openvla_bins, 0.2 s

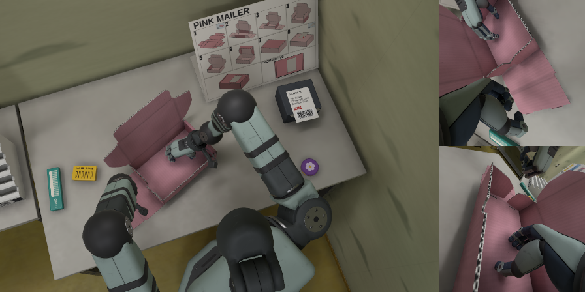R -121 39 1391, -1 32 95, -100 9 -4, 45, tips 13 11 104, 17 70 105, 3 68 105, -11 69 102. L -298 163 1274, -43 64 64, -20 62 -76, 4, tips 13 -15 90, 16 -26 70, 5 -37 62, -8 -34 55. Base. Camera 2143, 0 -33 -95

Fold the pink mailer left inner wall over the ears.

129 130 125 128 128 128 140 128 128 128 128 128 128 128 128 128 128 128 128 130 138 126 135 134 124 13 128 128 128 128 128 128 128 128 128 128 128 128 128 128 128
